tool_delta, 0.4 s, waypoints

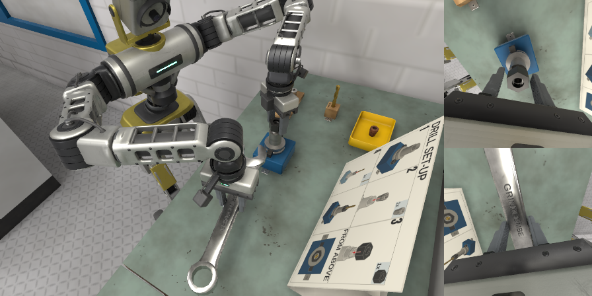R -27 563 338, 0 100 -1, -93 0 37, 37. L 107 564 591, 0 100 0, 42 0 -91, 51. Base. Camera 713, -7 74 67, 100 9 0

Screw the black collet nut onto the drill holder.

R500500498500500500490 L499500500500500476475 B500500500
